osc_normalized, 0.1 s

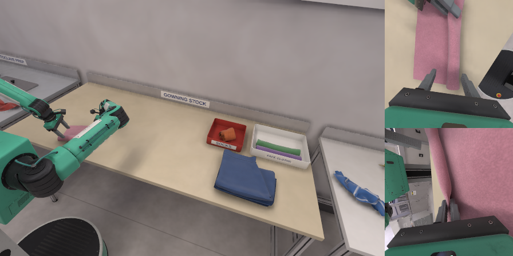R 552 -50 28, -81 3 -59, 58 17 -79, 8. L 484 103 65, 26 -19 -95, -94 -28 -20, 64. Base. Camera -225 -852 901, 76 18 -62, 28 -96 7

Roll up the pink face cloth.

[0.001, 0.003, 0.000, 0.000, 0.000, 0.000, 0.88, -0.031, -0.010, -0.038, 0.032, -0.101, 0.047, -0.05, 0.000, 0.000, 0.000]
